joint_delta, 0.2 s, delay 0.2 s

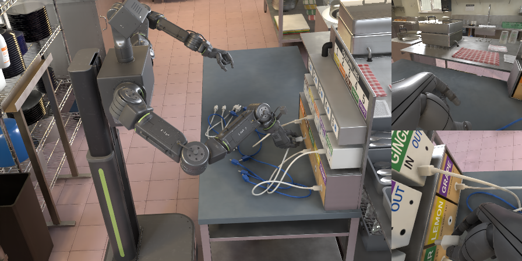R joints 57 35 -53 89 36 -75 164, 675 -176 172, 74 51 -44, 5 -69 -72, 3, tips 11 29 104, 14 52 105, 5 37 53, -9 36 47, -18 35 43. L joints 36 107 -52 135 38 -33 122, 446 355 228, 42 -50 -76, -77 -64 0, 17, tips 13 -19 104, 13 -60 105, 5 -37 62, -8 -34 56, -18 -33 50. Torso joints 719. Base. Camera 410 -1585 1178, -6 83 -55, 100 2 -9

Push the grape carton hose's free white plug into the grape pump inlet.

R524451540417511512546497t505528487i504473487m500500500r500499501l500500500 Lt500500500i500501500m500500500r500500500l500500501 B500500500
